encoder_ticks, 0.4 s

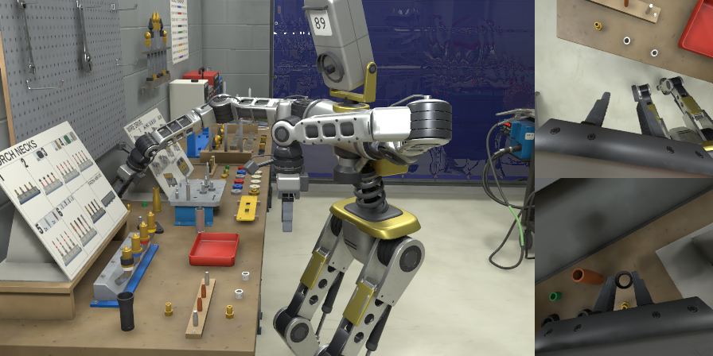R joints 92 56 -114 66 -115 53 72, 586 -529 60, 40 -42 -82, -72 -69 0, 28. L joints 126 54 -121 119 -72 80 30, 375 223 183, 0 0 -100, -46 -89 0, 47. Torso joints 379. Base. Camera 940 1171 618, -46 -84 -29, -88 47 1
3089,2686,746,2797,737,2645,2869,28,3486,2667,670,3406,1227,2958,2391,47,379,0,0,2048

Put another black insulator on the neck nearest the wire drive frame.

3105,2694,749,2832,733,2670,2876,19,3486,2667,669,3406,1226,2958,2391,47,379,0,0,2048
